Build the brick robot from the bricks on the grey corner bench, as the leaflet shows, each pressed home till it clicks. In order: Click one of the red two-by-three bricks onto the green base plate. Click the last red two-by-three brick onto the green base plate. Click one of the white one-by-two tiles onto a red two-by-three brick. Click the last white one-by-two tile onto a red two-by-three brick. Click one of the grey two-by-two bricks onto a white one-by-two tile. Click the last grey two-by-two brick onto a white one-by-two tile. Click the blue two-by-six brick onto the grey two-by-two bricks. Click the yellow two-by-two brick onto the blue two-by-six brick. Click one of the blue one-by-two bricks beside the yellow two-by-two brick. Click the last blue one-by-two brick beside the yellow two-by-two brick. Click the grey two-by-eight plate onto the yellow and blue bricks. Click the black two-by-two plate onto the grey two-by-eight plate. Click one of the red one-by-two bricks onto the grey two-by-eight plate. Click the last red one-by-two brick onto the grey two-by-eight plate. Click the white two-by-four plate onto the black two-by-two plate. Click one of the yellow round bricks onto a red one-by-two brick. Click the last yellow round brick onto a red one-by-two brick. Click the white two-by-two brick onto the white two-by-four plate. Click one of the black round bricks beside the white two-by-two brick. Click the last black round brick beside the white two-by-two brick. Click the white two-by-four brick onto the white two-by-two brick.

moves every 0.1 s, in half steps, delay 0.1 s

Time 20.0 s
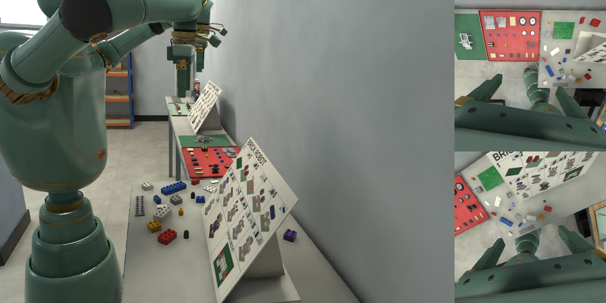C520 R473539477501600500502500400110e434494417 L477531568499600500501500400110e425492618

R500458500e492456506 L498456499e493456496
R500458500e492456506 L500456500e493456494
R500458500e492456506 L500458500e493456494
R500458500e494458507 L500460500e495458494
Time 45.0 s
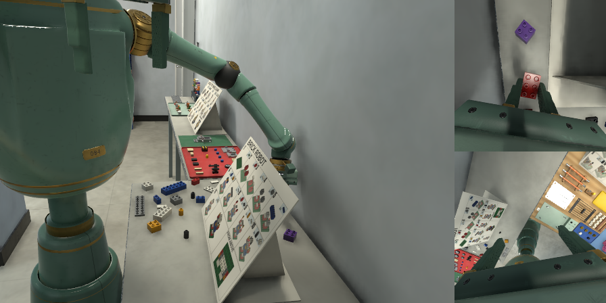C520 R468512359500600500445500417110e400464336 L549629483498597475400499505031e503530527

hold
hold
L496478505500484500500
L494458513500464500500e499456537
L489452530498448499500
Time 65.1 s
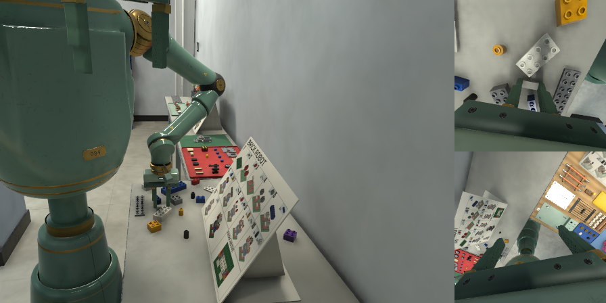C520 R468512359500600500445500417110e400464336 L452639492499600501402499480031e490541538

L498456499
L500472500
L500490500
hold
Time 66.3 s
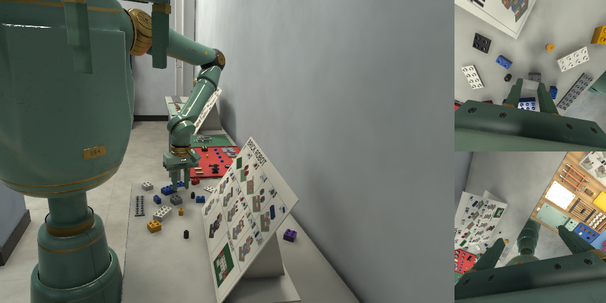C520 R468512359500600500445500417110e400464336 L472626505498600501416499445031e488520553

L598492542501442498500
L601492539500440500500
L604492537500440500500
L605490533500440500500
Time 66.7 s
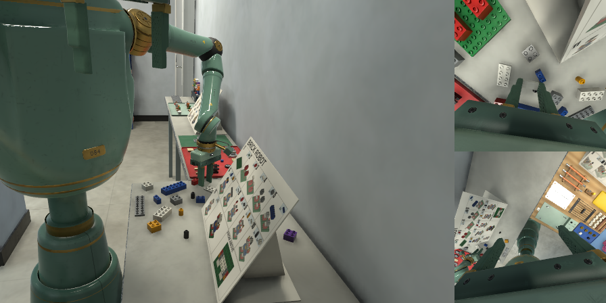C520 R468512359500600500445500417110e400464336 L494625513498600500447499415031e486513557

L607488528500440500500
L606490523501440498500
L604496521501444498500
L604502516500448500500
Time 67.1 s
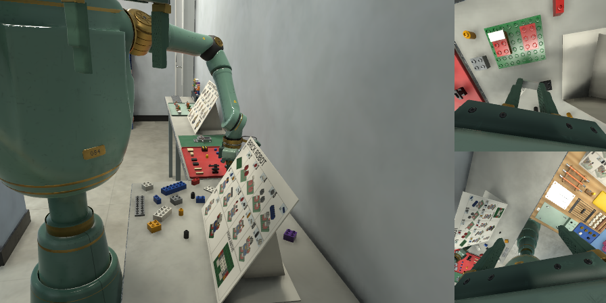C520 R468512359500600500445500417110e400464336 L516623518498600499487499401031e488513555

L601506511500452500500
L586512505500462500500
L565520499502472499500
L537528496502482499500e525524464
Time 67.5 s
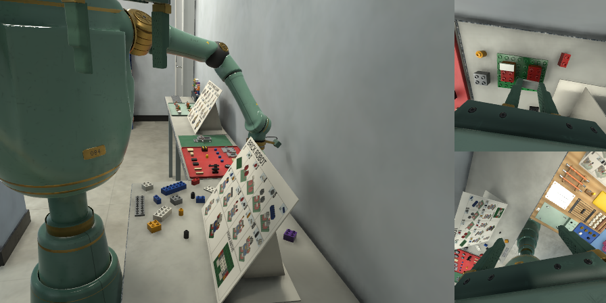C520 R468512359500600500445500417110e400464336 L533625520498600498514499401031e492517550

L513532498
L502524499501498498500
L498516499
hold
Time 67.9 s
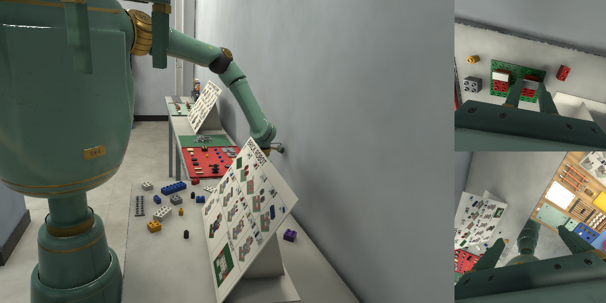C520 R468512359500600500445500417110e400464336 L537631519499600499520500402031e496521544

hold
hold
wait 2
L499506498
L499510496
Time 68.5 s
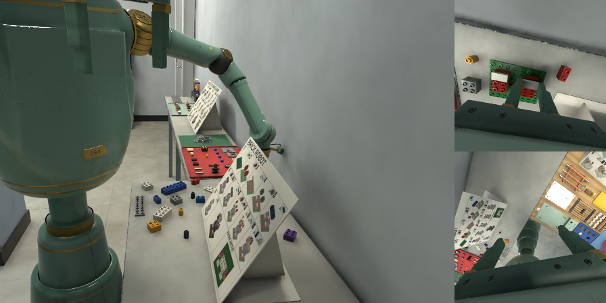C520 R468512359500600500445500417110e400464336 L536632519499600499520500402031e496522543

L496508499
L496502501
L498500501
L504500501
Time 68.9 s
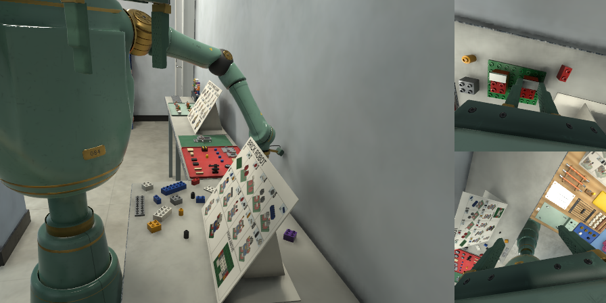C520 R468512359500600500445500417110e400464336 L536633519499600499520500402031e496522543

hold
hold
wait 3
L500504500
L499510502
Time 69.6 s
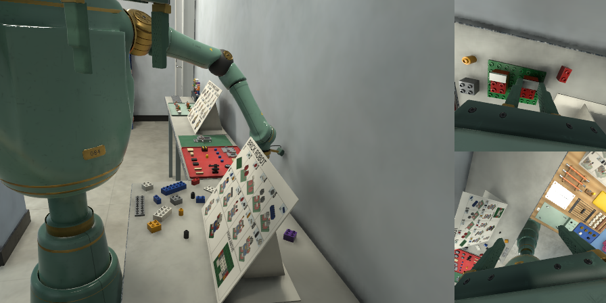C520 R468512359500600500445500417110e400464336 L537633519499600499520500402031e496523543

L499512502
L500512500
hold
hold
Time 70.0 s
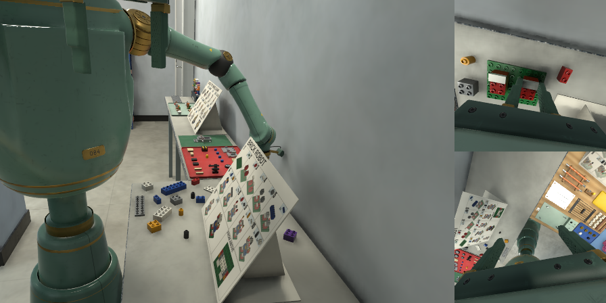C520 R468512359500600500445500417110e400464336 L537634519499600499520500402031e497523542

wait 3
L500506500
L500500500500500500516
hold
hold
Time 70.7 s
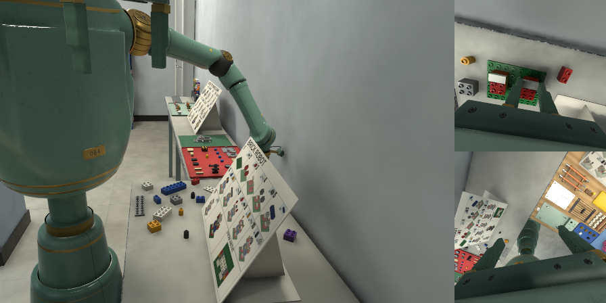C520 R468512359500600500445500417110e400464336 L537634519499600499520500402031e496523542

L498498499
L498494499
L499480502
L496464505
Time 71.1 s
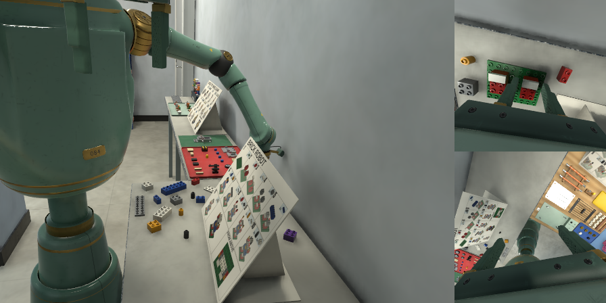C520 R468512359500600500445500417110e400464336 L537633519499600499520500402047e496522543

L487458521
L474464538
L461478559
L454492576
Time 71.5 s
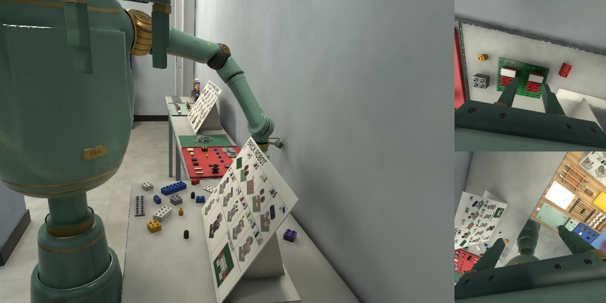C520 R468512359500600500445500417110e400464336 L534626523499600500520500402047e493517549

L450502583499502502500
L449506581
L454508570
L461508559
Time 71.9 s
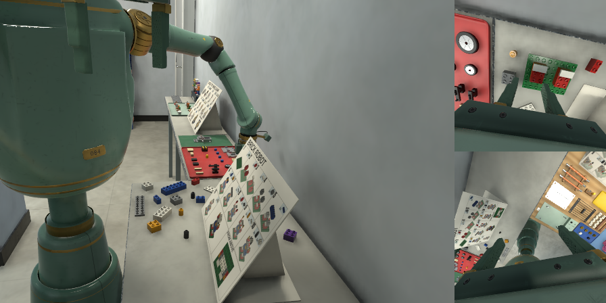C520 R468512359500600500445500417110e400464336 L524626539498600499519500402047e486512557

L473510542
L483512528
L492508514500502500500
hold
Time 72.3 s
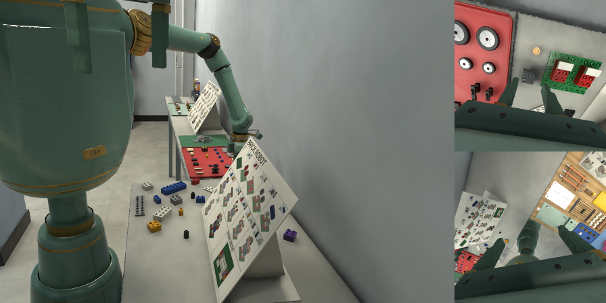C520 R468512359500600500445500417110e400464336 L518628549498600499519500402047e484510559

hold
hold
hold
L498518499
L498536499
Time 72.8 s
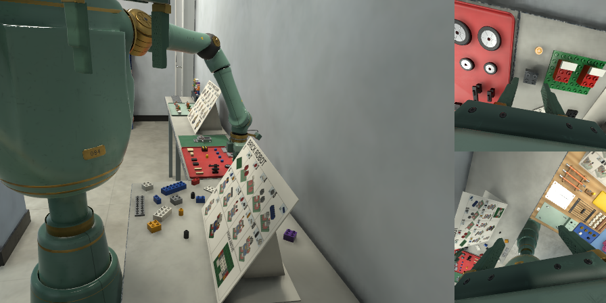C520 R468512359500600500445500417110e400464336 L518628549498600499518500402047e484510559

L498546501
L498542499
L498530499
L500518500
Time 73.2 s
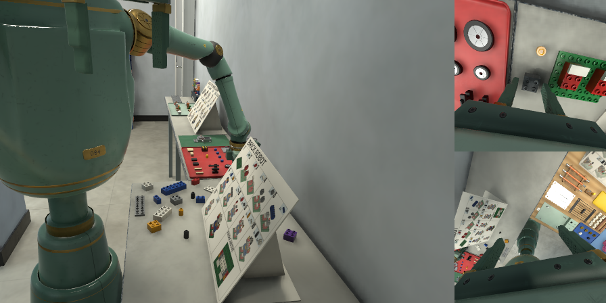C520 R468512359500600500445500417110e400464336 L518637549498600499518499402047e487517555

hold
hold
hold
L498498499500500500460
L498500499500500500460
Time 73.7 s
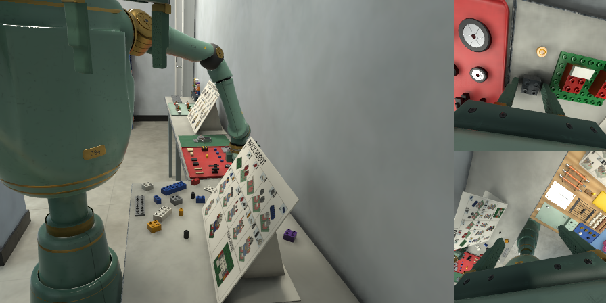C520 R468512359500600500445500417110e400464336 L518639549498600499518500402047e487519554

L500500500500500500467
hold
hold
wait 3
L498484499
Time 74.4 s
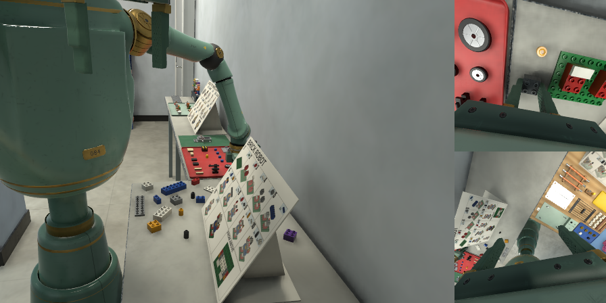C520 R468512359500600500445500417110e400464336 L518639549498600499518500402031e487519554

L498470499
L498458499
L498456499
L498470499
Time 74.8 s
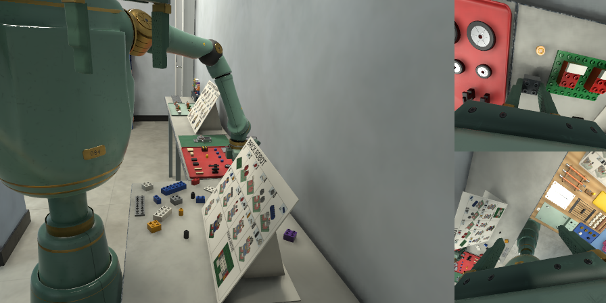C520 R468512359500600500445500417110e400464336 L517634549498600499518500402031e486514556

hold
hold
L500500500
hold
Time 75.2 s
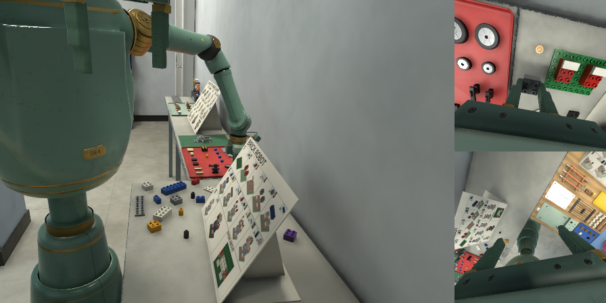C520 R468512359500600500445500417110e400464336 L517630549498600499518500402031e484512558

hold
L502484494
L509470484500498500500
L523470457
L535482433500498500500
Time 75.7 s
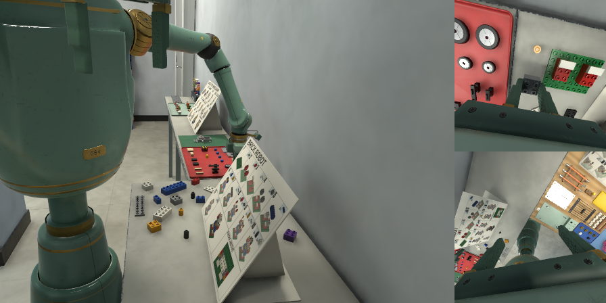C520 R468512359500600500445500417110e400464336 L518627548498600499519499402031e484510559

L538498428500498500500
L532510441
L519522466500498500500
L506528487
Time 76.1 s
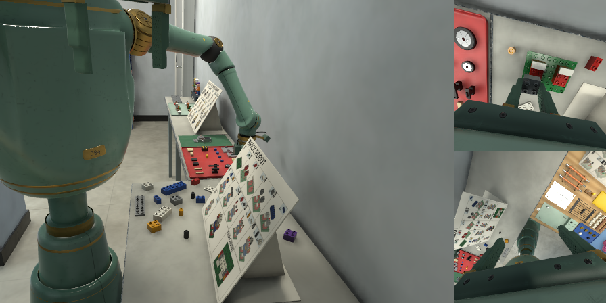C520 R468512359500600500445500417110e400464336 L526626533498600499520499402031e488515554

L498524499
L499514502e509504490
hold
hold
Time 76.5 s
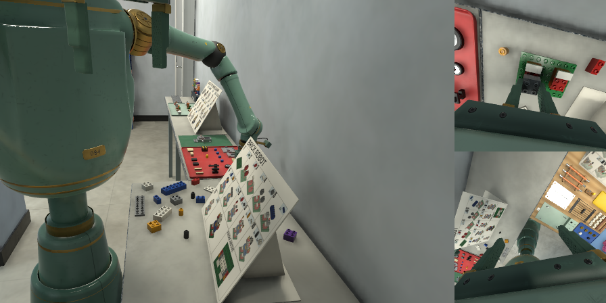C520 R468512359500600500445500417110e400464336 L526631533498600499521500402031e490516552

hold
hold
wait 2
L501502502
L505504504
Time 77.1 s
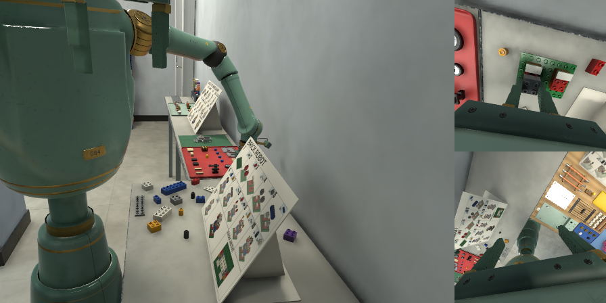C520 R468512359500600500445500417110e400464336 L526631533498600499521500402031e490516552

L505504504
L506502502
L504502499
L501504496
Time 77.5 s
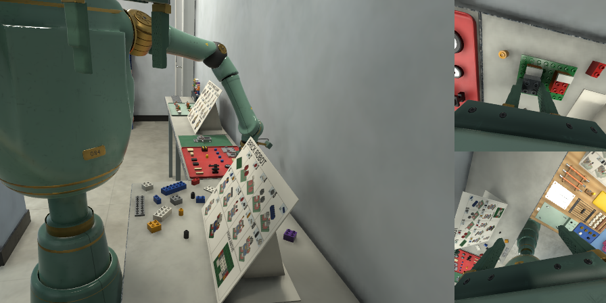C520 R468512359500600500445500417110e400464336 L527631533498600499521500402031e491517551

L500504500
L499504504
hold
hold
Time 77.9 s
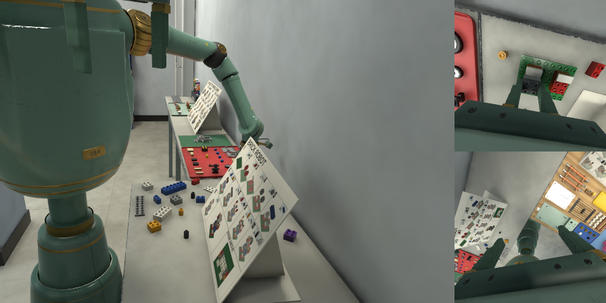C520 R468512359500600500445500417110e400464336 L527631533498600499521499402031e491517551

hold
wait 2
L498500499
L499498498
L501498496
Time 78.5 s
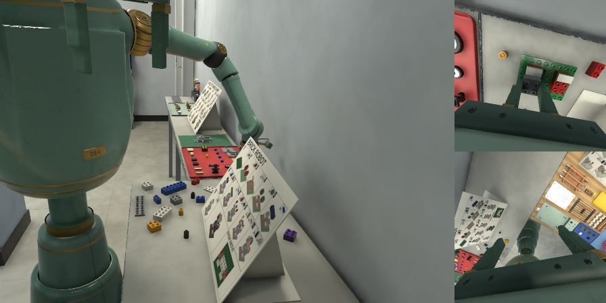C520 R468512359500600500445500417110e400464336 L527631533498600499521500402031e491517551

L503500497
L502502501
L499502504
L499502502
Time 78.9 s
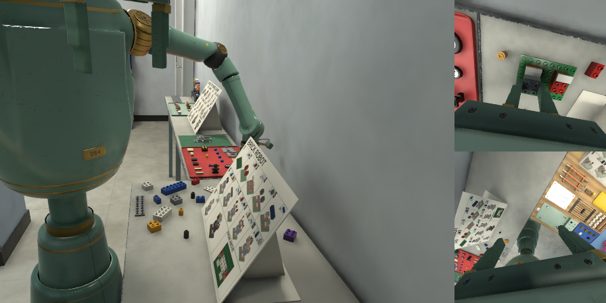C520 R468512359500600500445500417110e400464336 L528632533498600499521499402031e491517551

L501502498
L499502496
hold
hold
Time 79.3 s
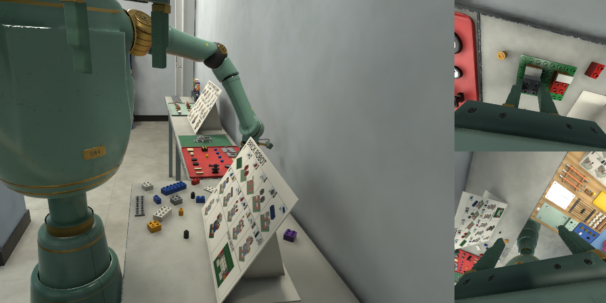C520 R468512359500600500445500417110e400464336 L528632533498600499521500402031e491517551

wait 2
L501506498
L501512498
L501516498
L501518498
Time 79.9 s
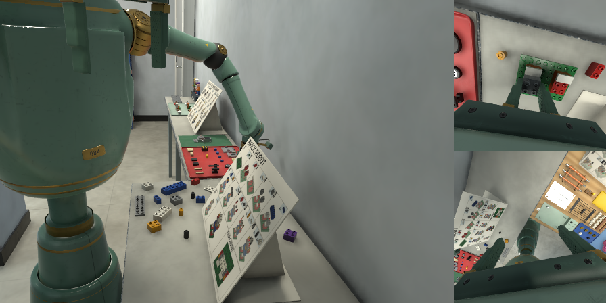C520 R468512359500600500445500417110e400464336 L528632533498600500521500402031e491518551

L501516498
hold
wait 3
L501508498
L501500498498500499517
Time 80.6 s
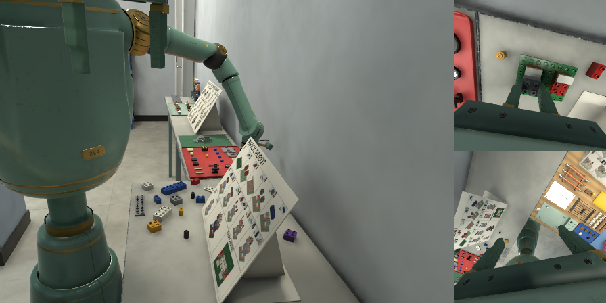C520 R467512359500600500445500417110e400464336 L528633533498600500521500402031e491518550

L501498498
hold
hold
L498494501
